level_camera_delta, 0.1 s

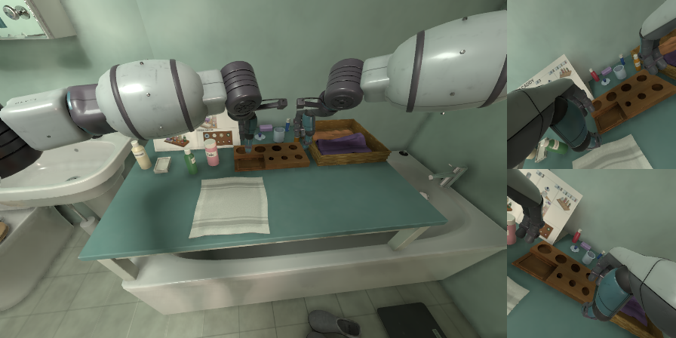R 176 347 562, 0 100 5, -11 -5 99, 52, tips 21 22 153, 30 94 154, 6 95 154. L -22 346 539, 0 100 5, 11 5 -99, 52, tips 21 -22 154, 30 -94 155, 6 -94 154. Base. Head -6 41. Camera 528, 0 66 75, 100 0 0

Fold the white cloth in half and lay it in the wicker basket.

R499500499t500500500i500500500m500499500 L499500499500500500499t500499500i500501500m500501500 B500500500
